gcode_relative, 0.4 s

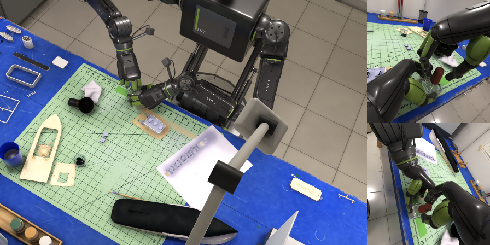R 397 -168 840, 0 0 -100, 68 73 -1, 30, tips 14 24 124, 24 69 125, 6 69 125, -10 41 65, -22 40 58. L 401 -160 785, -13 -75 -64, -98 18 0, 35, tips 15 -21 125, 24 -71 125, 7 -72 125, -10 -43 56, -22 -42 51. Camera 1150 333 2110, -48 -18 -86, -48 88 8

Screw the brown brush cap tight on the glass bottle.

T1 G91 G1 X0.9 Y0.0 Z-0.4 A-0.1 B0.2 C37.4 S29.7
T1 M100 (middle) 0.0 -0.1 1.0
T1 M100 (ring) 0.0 -1.2 0.8
T1 M100 (little) 1.0 0.0 1.3
T2 G91 G1 X0.0 Y0.0 Z0.0 A0.0 B0.0 C0.0 S20.5
